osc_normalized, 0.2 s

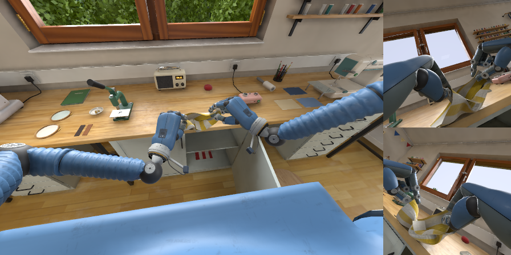R 626 -209 958, 66 51 -55, 46 31 83, 0, tips 31 63 197, 31 90 199, 11 72 101, -18 69 90. L 597 -43 947, 75 -42 -51, -54 6 -84, 0, tips 25 -62 198, 30 -84 201, 11 -72 102, -18 -69 90. Head -8 46. Camera 99 -14 1414, 68 -9 -72, -14 -99 0

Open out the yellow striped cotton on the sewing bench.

[-0.227, -0.053, -0.024, -0.056, 0.044, -0.015, 1.00, 0.000, 0.000, 0.000, 0.000, 0.000, 0.000, 0.000, 0.000, 0.000, 0.000, 0.000, 0.000, -0.120, -0.009, 0.063, 0.104, -0.056, -0.119, 1.00, 0.000, 0.000, 0.000, 0.000, 0.000, 0.000, 0.000, 0.000, 0.000, 0.000, 0.000, 0.000, 0.000, 0.000]
